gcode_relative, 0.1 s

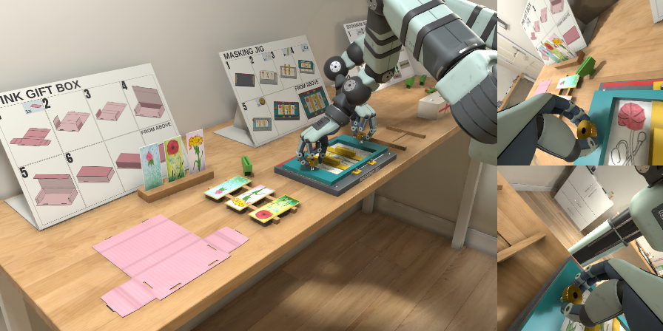R 474 -119 58, 0 0 -100, -100 5 0, 22, tips 13 21 104, 20 56 105, 5 55 105, -8 36 47. L 478 118 56, 0 0 -100, -54 -84 0, 22, tips 12 -21 104, 20 -55 105, 6 -57 105, -8 -37 47. Base. Camera -112 981 531, 62 -66 -43, -73 -68 0

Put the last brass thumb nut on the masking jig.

T1 G91 G1 X0.0 Y-0.2 Z-2.1 A0.0 B0.0 C0.0 S7.8
T2 G91 G1 X0.1 Y0.0 Z-1.2 A0.0 B0.0 C0.0 S7.2
